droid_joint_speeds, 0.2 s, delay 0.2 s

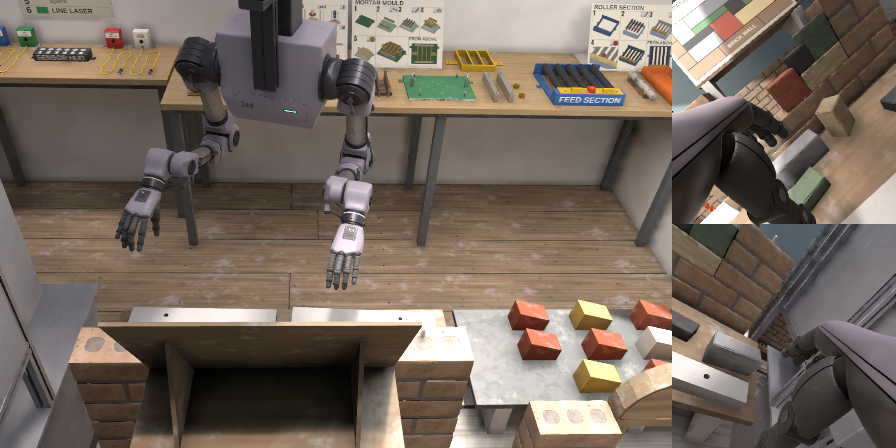R joints -28 1 138 0 -53 1, 371 -274 192, 34 0 -94, 94 0 34, 96, tips 15 -12 123, 26 105 124, 5 106 125, -16 106 122, -40 102 103. L joints -27 -1 138 0 -53 -1, 371 266 192, 34 0 -94, -94 0 -34, 85, tips 15 3 125, 25 -97 126, 5 -97 126, -15 -97 122, -38 -94 107. Torso joints 458. Base. Camera 1500 495 1297, -76 -16 -63, -23 97 3

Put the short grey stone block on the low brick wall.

[-0.03, 0.05, 0.01, 0.00, 0.01, 0.04, 0.00, 0.000, 0.000, 0.000, 0.000, 0.000, 0.000, 0.000, 0.000, 0.000, 0.000, 0.000, 0.000, 0.000, 0.000, 0.000, -0.02, -0.04, 0.01, 0.00, 0.01, -0.04, 0.11, 0.000, 0.000, 0.000, 0.000, 0.000, 0.000, 0.000, 0.000, 0.000, 0.000, 0.000, 0.000, 0.000, 0.000, 0.000, 0.000, 0.164, 0.188, 0.48]
